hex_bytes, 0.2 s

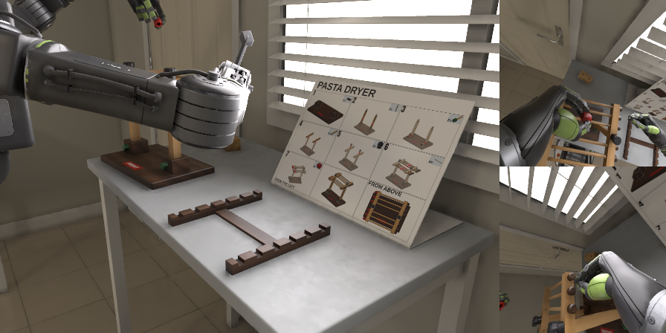R -90 142 1064, -66 -1 75, 67 46 59, 0, tips 15 46 123, 23 51 126, 5 49 124, -10 43 56, -22 42 51. L -262 -13 1228, 38 68 -63, -28 -56 -78, 13, tips 15 -33 123, 24 -61 124, 6 -61 125, -10 -43 56, -22 -42 51. Base. Camera 401, 0 33 95, 100 0 0

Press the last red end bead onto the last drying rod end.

89787882A835825616FFF8008008008008008008008008008008008008008008006FF6987D6717911798FFF800800800800800800800800800800800800800800800800800800
